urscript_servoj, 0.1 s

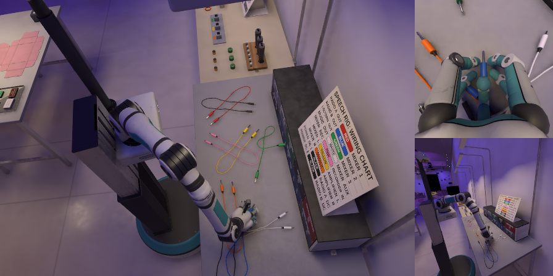R joints 60 72 85 57 51 -7, 454 -358 873, 49 45 -74, -5 -84 -54, 27, tips 0 -25 147, 24 -8 147, 11 16 147, 12 -17 93, -25 -4 149. Torso joints 876. Base. Camera 329 -766 2225, 2 54 -84, 96 -23 -13
servoj([1.0511, 1.2512, 1.4859, 0.9918, 0.8960, -0.1162])
rq_move(211)
set_thumb([0.000, -0.025, 0.147])
set_index([0.024, -0.008, 0.147])
set_middle([0.011, 0.016, 0.147])
set_ring([0.012, -0.017, 0.093])
set_little([-0.025, -0.004, 0.149])
set_torso([0.876])
set_base([0.000, 0.000, 0.0000])

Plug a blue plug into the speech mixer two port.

servoj([1.0496, 1.2737, 1.4626, 0.9818, 0.8988, -0.1131])
rq_move(212)
set_index([0.024, -0.008, 0.148])
set_middle([0.011, 0.014, 0.147])
set_little([-0.029, -0.001, 0.149])
set_base([0.000, 0.000, -0.0001])
